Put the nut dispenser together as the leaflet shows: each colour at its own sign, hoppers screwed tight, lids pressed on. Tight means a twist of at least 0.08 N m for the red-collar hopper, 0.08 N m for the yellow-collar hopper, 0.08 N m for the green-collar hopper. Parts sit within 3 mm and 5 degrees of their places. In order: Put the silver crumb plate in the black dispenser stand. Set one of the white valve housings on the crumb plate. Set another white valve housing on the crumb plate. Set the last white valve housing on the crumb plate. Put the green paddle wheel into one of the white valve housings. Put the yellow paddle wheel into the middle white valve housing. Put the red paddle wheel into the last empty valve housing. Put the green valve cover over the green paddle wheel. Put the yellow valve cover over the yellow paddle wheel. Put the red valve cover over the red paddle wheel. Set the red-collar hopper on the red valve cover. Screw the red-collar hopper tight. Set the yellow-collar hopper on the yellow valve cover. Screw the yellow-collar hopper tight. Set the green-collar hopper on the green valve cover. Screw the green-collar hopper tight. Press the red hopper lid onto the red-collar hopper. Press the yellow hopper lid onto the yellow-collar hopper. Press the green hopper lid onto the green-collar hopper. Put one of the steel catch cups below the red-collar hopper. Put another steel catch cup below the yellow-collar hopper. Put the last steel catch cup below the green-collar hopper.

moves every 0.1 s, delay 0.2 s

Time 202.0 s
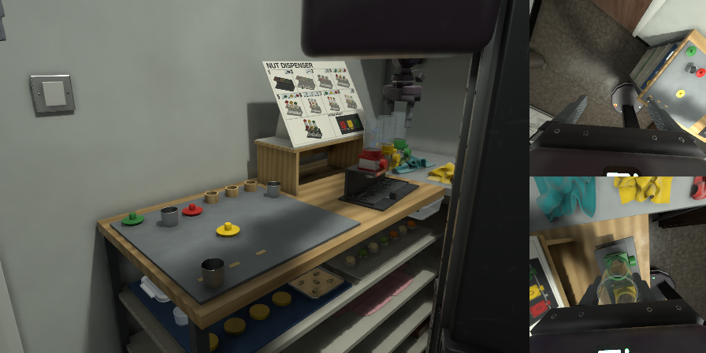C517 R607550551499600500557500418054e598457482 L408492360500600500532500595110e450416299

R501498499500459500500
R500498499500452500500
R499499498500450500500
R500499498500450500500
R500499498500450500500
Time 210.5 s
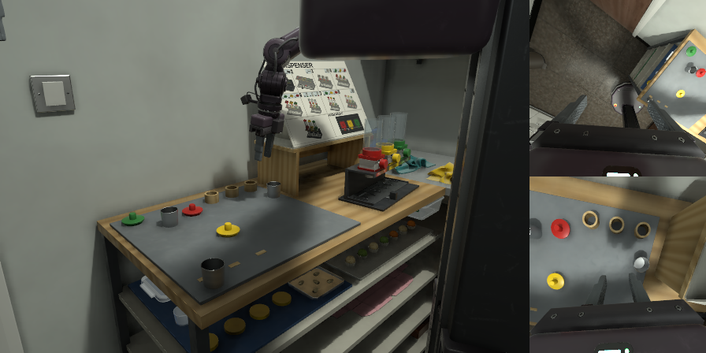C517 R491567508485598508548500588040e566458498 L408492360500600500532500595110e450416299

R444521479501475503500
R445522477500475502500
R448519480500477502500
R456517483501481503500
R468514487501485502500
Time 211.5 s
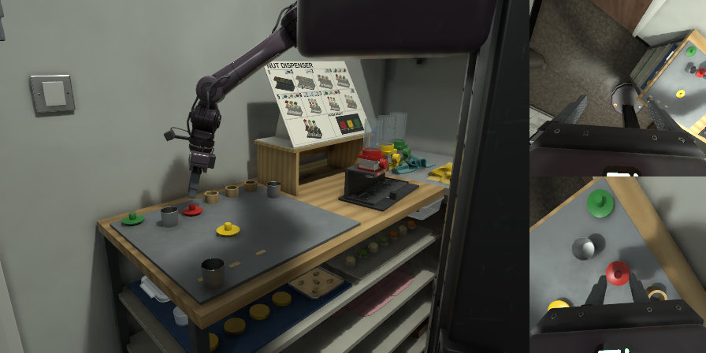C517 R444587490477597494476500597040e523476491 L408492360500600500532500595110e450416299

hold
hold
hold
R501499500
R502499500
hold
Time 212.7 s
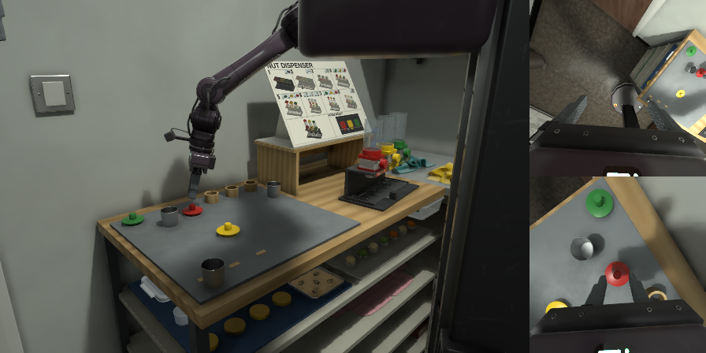C517 R444589490476597494476500597040e522477491 L408492360500600500533500595110e450416299

R501512499
R501508498
hold
hold
R501499499500500500469
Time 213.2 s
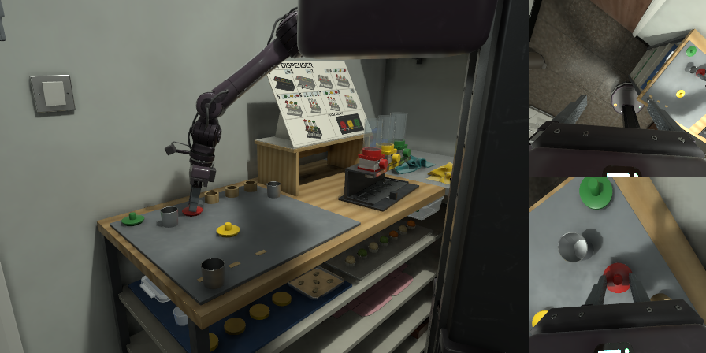C517 R444597489476597494476500597040e519482488 L408492360500600500533500595110e450416299

hold
hold
hold
hold
hold
hold
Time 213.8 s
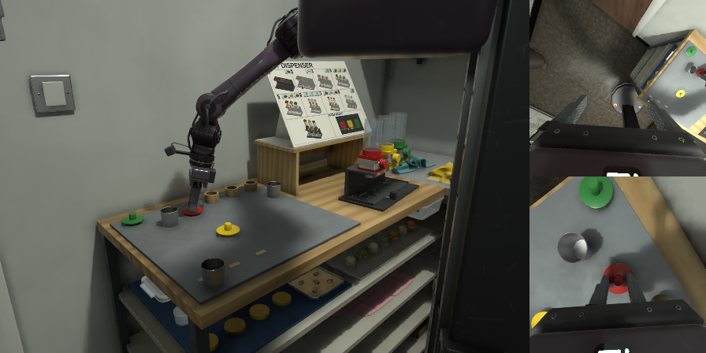C517 R444597489476597494476500597024e519482487 L408492360500600500532500595110e450416299

hold
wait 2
R505488500e503491505
R512476502500499501500e512482513
R526471505500497500500e526479517
R541471506500494500500
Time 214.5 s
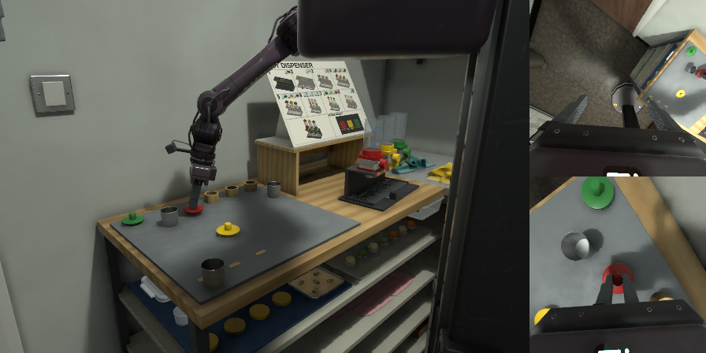C517 R445594490476597494476500597016e520481489 L408492360500600500532500595110e450416299

R550470507500493500500
R553470508499493500500
R553471509499493500500
R552471510500493500500
R553472509500493499500
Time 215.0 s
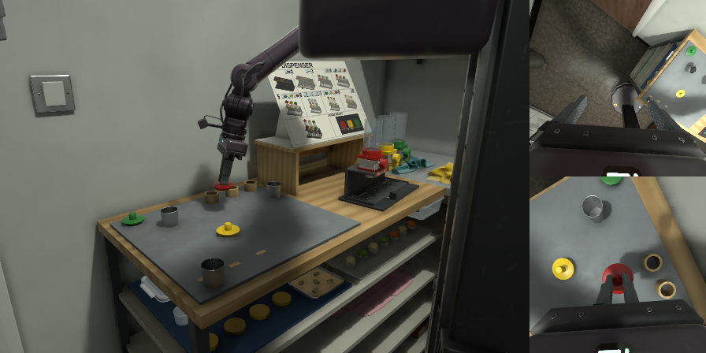C517 R469578494476597492465500594016e544467498 L408492360500600500532500595110e450416299

R554472508500492499500
R555471508499492500500
R555470510499493500500
R555470511500493500500
R555470511500493500500e541483477
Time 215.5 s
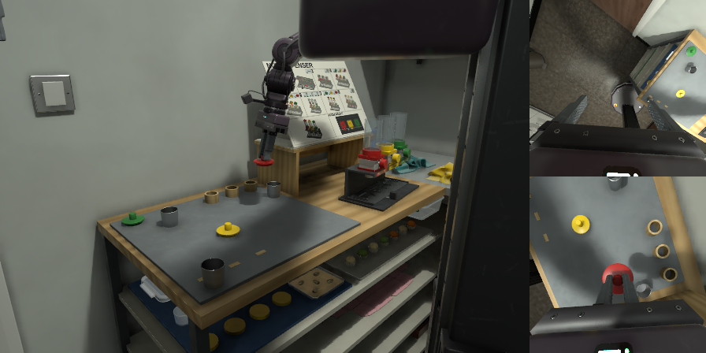C517 R498562501478597488452500588016e573455496 L408492360500600500532500595110e450416299

R554471510500493500500e537485475
R554471509500493499500e533486474
R554471508500493499500
R554472508500493500500
R554472507500493500500
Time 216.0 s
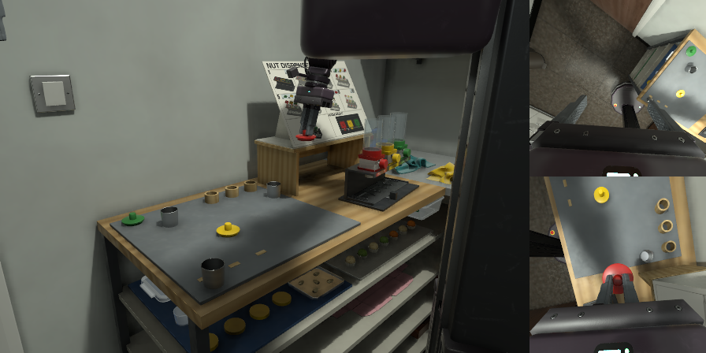C517 R528546507480597486441499581016e596444482 L408492360500600500532500595110e450416299

R554472507499493500500
R555472507500493500500e510482479
R554475508500493500500e507483482
R548486508500493499500e502487491
R541498507500494499500
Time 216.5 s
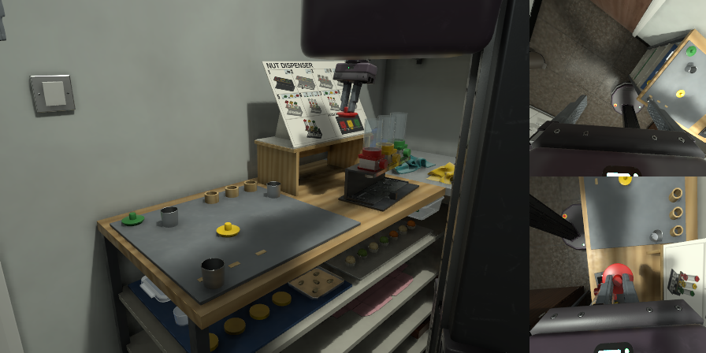C517 R558531513482597483431499572016e607433467 L408492360500600500532500595110e450416299

R531506506500496500500
R521508504500497500500
R513506501
R508504500
hold
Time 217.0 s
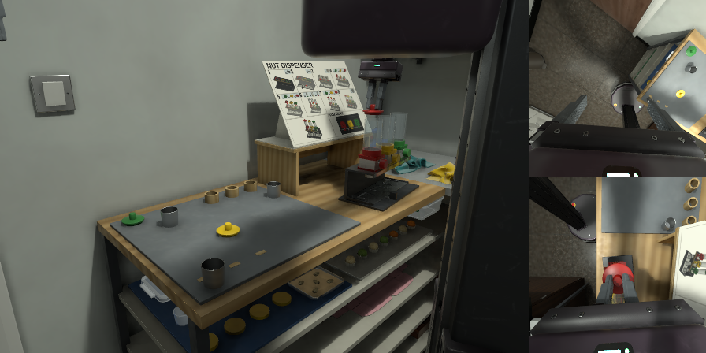C517 R575532517483597481425500566016e607429465 L408492361500600500532500595110e450416299

hold
hold
hold
R500504498
R500508498
R500508498
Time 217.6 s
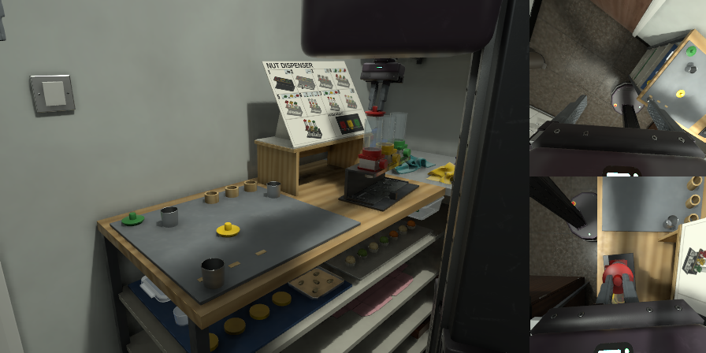C517 R577532517484597481425500566016e607429466 L408492360500600500532500595110e450416299

R500507498
R500507498
R500507499
R501508499
R501510499
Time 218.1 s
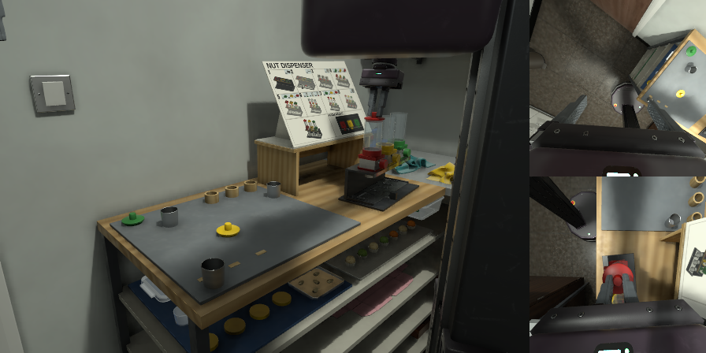C517 R576537517483597481425500566016e607431467 L408492360500600500533500595110e450416299

hold
hold
R501510499
hold
R501509499
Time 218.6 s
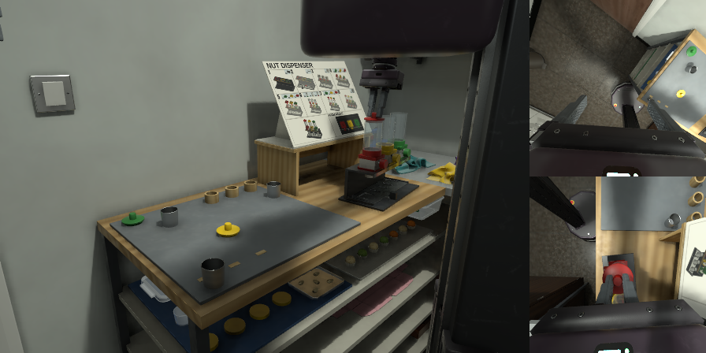C517 R576537517483597482425500566016e607432467 L408492360500600500532500595110e450416300

R501505499
R501502499500499499515
R501501499
hold
hold
R501498497
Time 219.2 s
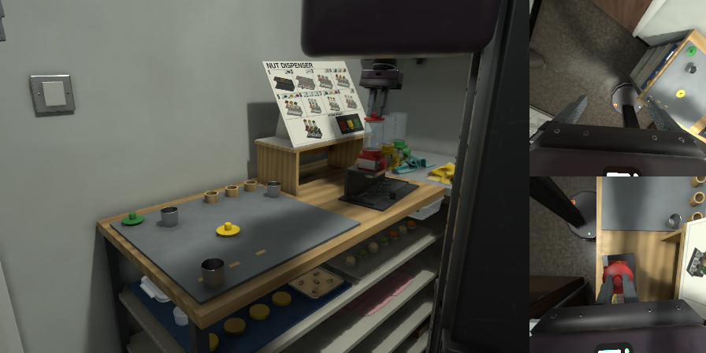C517 R576537517484597481424500565022e607431467 L408492360500600500532500595110e450416300

R497488495
R491479493500499500500
R478484486500497500500
R465496479500496500509e502505499
R457511475500495500500
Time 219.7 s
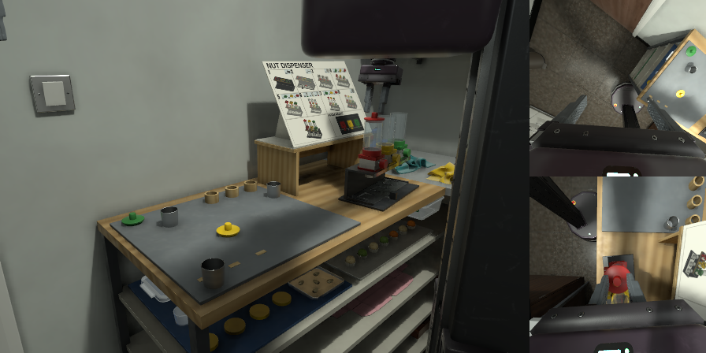C517 R574533516484597481424500565031e607429465 L408492361500600500533500595110e450416299

R453522474500494501500
R453527474500494501500
R453529473500495500500
R453528473500495500500
R453526473500494501500
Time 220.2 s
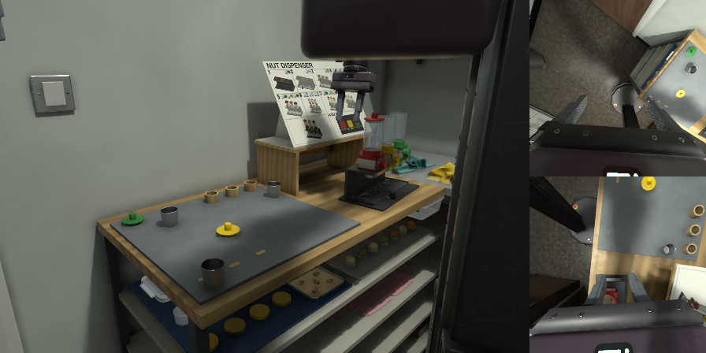C517 R551540502486597480418500557040e606434470 L408492360500600500532500595110e450416300

R453525472500494501500
R453526471500494500500
R454527473501495500500
R454527474501495500500
R455525472500494500500
